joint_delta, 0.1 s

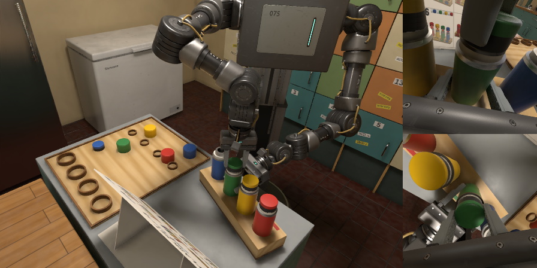R joints 91 20 -115 104 -66 -5 -14, 477 -157 950, 0 0 -100, 12 -99 0, 50. L joints 19 5 -62 81 -3 -17 20, 476 -156 854, 51 -78 -37, -83 -55 0, 60. Torso joints 855. Base. Camera 1185 -211 1550, -82 -7 -57, -11 99 3

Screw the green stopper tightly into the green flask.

R478509534495472488799490 L499500500497501502499490 T501 B500500500
